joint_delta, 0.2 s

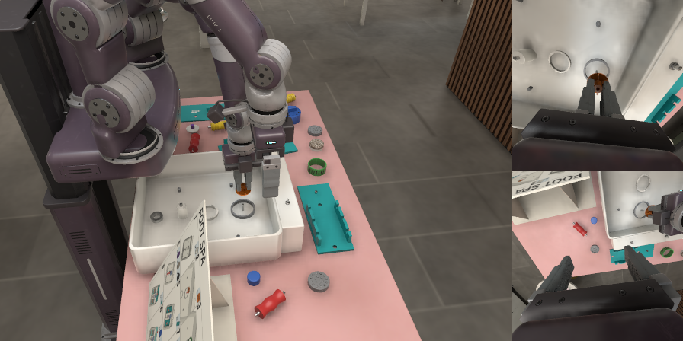R joints 24 -6 30 114 0 41 -24, 324 -306 1113, 1 0 -100, 0 100 0, 94. L joints -51 41 29 94 0 16 -35, 297 -100 896, 0 0 -100, 100 9 0, 15. Torso joints 805. Base. Camera 230 -895 1637, 10 75 -66, 99 -13 0

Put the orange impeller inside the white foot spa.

R499500500500500500501500 L494528508483504479503497 B500500500
